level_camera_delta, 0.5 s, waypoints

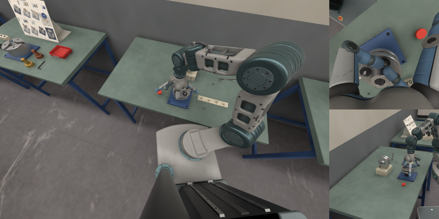R 76 588 391, 0 100 0, 6 0 100, 5, tips 0 -13 127, 124 0 138, 0 11 124, -124 0 138. Base. Camera 684, 0 91 42, 100 0 0

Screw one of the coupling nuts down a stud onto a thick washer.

R500502500501510500507t500499502i500500500m500507510r500500500 B500500500
